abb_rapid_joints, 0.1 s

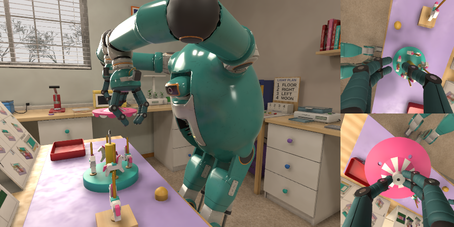R joints 101 50 -63 116 96 -97 -41, 395 -64 218, 1 0 -100, -64 77 0, 18, tips 0 -17 145, 12 17 146, -12 18 147. L joints 98 58 -70 119 -84 102 92, 390 160 186, -7 20 -98, 98 17 -3, 20, tips 0 18 144, 12 -19 145, -12 -19 145. Torso joints 444. Base. Camera 537 723 298, -43 -89 -16, -90 44 0
T_ROB_R: MoveAbsJ [100.9,49.5,-63.4,116.1,96.0,-96.6,-40.8], vmax, fine, tool0;
T_ROB_R: g_MoveTo 17.7;
T_ROB_R: Set_thumb [0.0,-17.0,145.2];
T_ROB_R: Set_index [11.5,17.4,146.3];
T_ROB_R: Set_middle [-11.5,18.1,146.6];
T_ROB_L: MoveAbsJ [98.5,58.4,-69.6,119.0,-83.7,101.7,92.5], vmax, fine, tool0;
T_ROB_L: g_MoveTo 20.3;
T_ROB_L: Set_thumb [0.0,18.4,144.2];
T_ROB_L: Set_index [11.5,-19.1,145.4];
T_ROB_L: Set_middle [-11.5,-19.0,145.4];
Set_torso [444.2];
Set_base [0.0,0.0,0.0];

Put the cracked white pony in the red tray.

T_ROB_R: MoveAbsJ [97.6,59.3,-61.0,123.6,98.1,-96.4,-43.3], vmax, fine, tool0;
T_ROB_R: g_MoveTo 3.2;
T_ROB_R: Set_thumb [0.0,-1.2,138.9];
T_ROB_R: Set_index [11.5,6.2,142.5];
T_ROB_R: Set_middle [-11.5,5.4,141.7];
T_ROB_L: MoveAbsJ [103.0,51.1,-75.4,114.7,-84.9,100.7,88.3], vmax, fine, tool0;
T_ROB_L: g_MoveTo 27.9;
T_ROB_L: Set_thumb [0.0,23.4,145.2];
T_ROB_L: Set_index [11.5,-22.1,146.9];
T_ROB_L: Set_middle [-11.5,-21.9,146.9];
Set_base [-0.1,0.0,0.0];
